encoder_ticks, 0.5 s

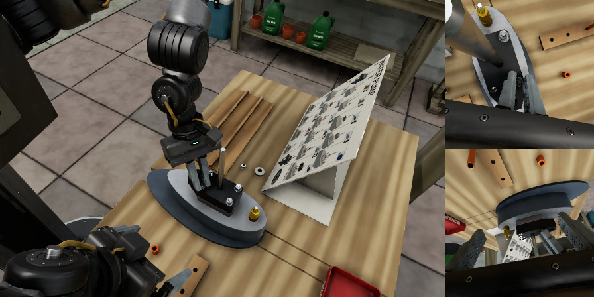R joints 96 27 -93 122 -53 -9 111, 469 -9 992, 17 56 -81, -96 29 0, 110. L joints 112 37 -121 133 -49 -18 -42, 473 173 947, 34 -28 -90, -65 -76 0, 12. Torso joints 713. Base. Camera 602 -128 1468, -18 61 -77, 94 34 5
3144,2353,989,3434,1442,1948,3309,110,3322,2470,674,3556,1491,1838,1574,12,713,0,0,2048

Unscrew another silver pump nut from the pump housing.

3141,2352,987,3433,1443,1944,3306,110,3343,2382,644,3579,1431,1773,1873,0,715,0,0,2048
